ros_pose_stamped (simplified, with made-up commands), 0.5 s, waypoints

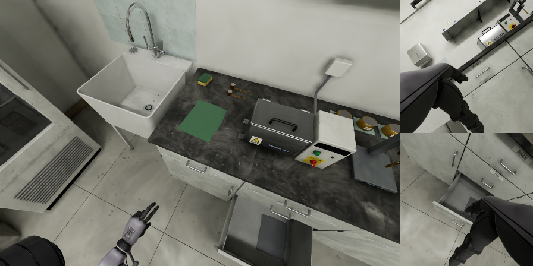R 129 -271 738, -43 0 -90, 90 -1 -43, 96, tips 15 -12 123, 26 105 124, 5 106 125, -16 106 122, -40 102 103. L 169 269 702, 71 -1 -71, -71 0 -71, 96, tips 15 11 123, 25 -100 126, 5 -106 125, -11 -39 70, -27 -37 66. Base. Head 29 57. Camera 221 33 1550, 47 26 -84, 48 -88 0
right_pose: {position: {x: 0.1291, y: -0.2714, z: 0.7378}, orientation: {x: -0.692, y: -0.688, z: 0.155, w: 0.155}}
right_gripper: {position: 0.0960}
right_thumb: {thumb_x: 0.0150, thumb_y: -0.0120, thumb_z: 0.1231}
right_index: {index_x: 0.0259, index_y: 0.1054, index_z: 0.1244}
right_middle: {middle_x: 0.0050, middle_y: 0.1063, middle_z: 0.1253}
right_ring: {ring_x: -0.0161, ring_y: 0.1062, ring_z: 0.1217}
right_little: {little_x: -0.0397, little_y: 0.1020, little_z: 0.1032}
left_pose: {position: {x: 0.1685, y: 0.2692, z: 0.7021}, orientation: {x: -0.652, y: 0.654, z: -0.274, w: 0.267}}
left_gripper: {position: 0.0960}
left_thumb: {thumb_x: 0.0154, thumb_y: 0.0109, thumb_z: 0.1234}
left_index: {index_x: 0.0254, index_y: -0.1003, index_z: 0.1260}
left_middle: {middle_x: 0.0050, middle_y: -0.1056, middle_z: 0.1253}
left_ring: {ring_x: -0.0111, ring_y: -0.0391, ring_z: 0.0703}
left_little: {little_x: -0.0267, little_y: -0.0365, little_z: 0.0656}
base: {forward: 0.0000, left: 0.0000, turn_left: 0.000}
head: {pan: 0.501, tilt: 1.002}

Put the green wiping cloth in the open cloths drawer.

left_pose: {position: {x: 0.1908, y: 0.2691, z: 0.7176}, orientation: {x: -0.646, y: 0.649, z: -0.287, w: 0.280}}
left_gripper: {position: 0.0815}
left_thumb: {thumb_x: 0.0154, thumb_y: -0.0015, thumb_z: 0.1244}
left_index: {index_x: 0.0254, index_y: -0.0952, index_z: 0.1251}
left_middle: {middle_x: 0.0050, middle_y: -0.0966, middle_z: 0.1252}
left_ring: {ring_x: -0.0111, ring_y: -0.0401, ring_z: 0.0663}
left_little: {little_x: -0.0267, little_y: -0.0375, little_z: 0.0592}
